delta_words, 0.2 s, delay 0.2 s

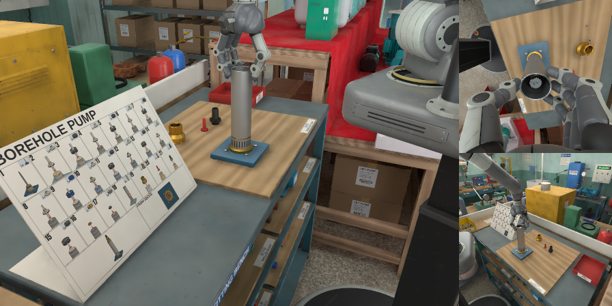R 35 273 1011, -1 100 1, -79 -2 61, 54, tips 0 -39 176, 30 27 176, 0 38 178, -30 27 177. Base. Camera 546, 0 47 88, 100 0 0

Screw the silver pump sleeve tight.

R left 3 cw 48 close 15t500513496i500500500m500490498r500500499 B500500500
